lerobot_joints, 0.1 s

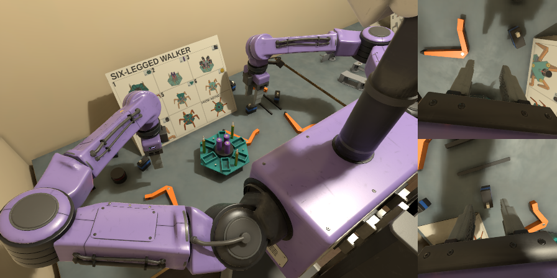R joints 95 49 82 103 -56 -102 1, 505 -198 82, 0 0 -100, -100 10 0, 46. L joints 121 61 57 120 -51 -95 -27, 434 243 106, -1 0 -100, 95 -31 -1, 46. Torso joints 689. Base. Camera -47 360 745, 54 -35 -77, -56 -83 -2
{"right_j1.pos": 94.8, "right_j2.pos": 49.4, "right_j3.pos": 81.9, "right_j4.pos": 102.7, "right_j5.pos": -56.0, "right_j6.pos": -102.5, "right_j7.pos": 0.6, "right_grip.pos": 48, "left_j1.pos": 121.2, "left_j2.pos": 61.5, "left_j3.pos": 57.1, "left_j4.pos": 119.7, "left_j5.pos": -50.7, "left_j6.pos": -94.7, "left_j7.pos": -26.6, "left_grip.pos": 49, "t1.pos": 689.5, "forward.pos": 0.0, "left.pos": 0.0, "turn_left.pos": 0.0}

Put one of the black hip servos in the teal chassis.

{"right_j1.pos": 94.8, "right_j2.pos": 49.3, "right_j3.pos": 81.9, "right_j4.pos": 102.7, "right_j5.pos": -56.1, "right_j6.pos": -102.4, "right_j7.pos": 0.6, "right_grip.pos": 48, "left_j1.pos": 118.5, "left_j2.pos": 57.9, "left_j3.pos": 55.6, "left_j4.pos": 110.2, "left_j5.pos": -52.4, "left_j6.pos": -91.0, "left_j7.pos": -10.3, "left_grip.pos": 49, "t1.pos": 689.9, "forward.pos": 0.0, "left.pos": 0.0, "turn_left.pos": 0.0}
